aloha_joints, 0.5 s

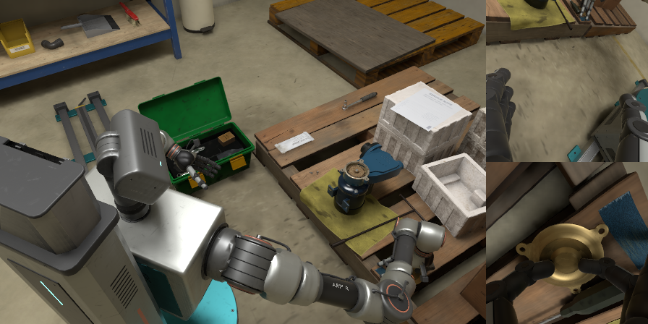R joints 25 57 -32 69 63 -77 -113, 505 -666 147, 1 -1 -100, -37 93 -1, 25, tips 0 -23 129, 23 100 131, 0 20 130, -23 101 131. L joints 14 15 -9 120 78 -97 73, 487 98 338, -2 -86 -51, -87 -23 43, 126, tips 0 76 145, 23 -74 147, 0 -74 147, -23 -74 147. Torso joints 134. Base. Camera -292 -444 1399, 62 31 -72, 41 -91 -4
[0.246, 0.265, -0.149, 2.089, 1.356, -1.697, 1.269, 1.00, 0.000, 0.076, 0.145, 0.023, -0.074, 0.147, 0.000, -0.074, 0.147, -0.023, -0.074, 0.147, 0.441, 0.993, -0.567, 1.207, 1.091, -1.343, -1.968, 0.20, 0.000, -0.023, 0.129, 0.023, 0.100, 0.131, 0.000, 0.020, 0.130, -0.023, 0.101, 0.131, 0.134, 0.000, 0.000, 0.000]

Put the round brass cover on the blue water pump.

[0.246, 0.265, -0.149, 2.089, 1.356, -1.697, 1.269, 1.00, 0.000, 0.076, 0.145, 0.023, -0.074, 0.147, 0.000, -0.074, 0.147, -0.023, -0.074, 0.147, 0.435, 1.004, -0.562, 1.215, 1.097, -1.347, -1.969, 0.08, 0.000, -0.020, 0.127, 0.023, 0.097, 0.133, 0.000, 0.014, 0.128, -0.023, 0.098, 0.133, 0.134, 0.000, 0.000, 0.000]
